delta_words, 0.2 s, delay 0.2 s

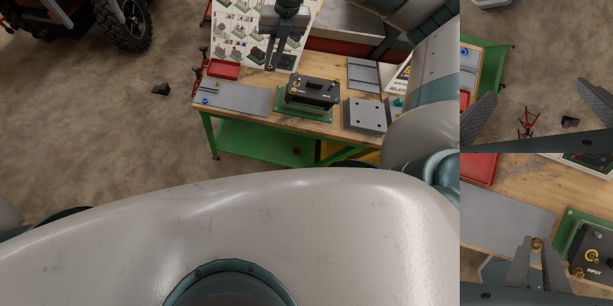R 147 406 493, 0 100 0, 100 0 -6, 16. L -369 259 489, 0 100 0, -98 0 -18, 128. Head -10 69. Camera 553, 0 93 36, 100 0 0

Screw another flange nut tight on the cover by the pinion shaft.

R right 55 up 3 away 8 ccw 20 close 16 L right 0
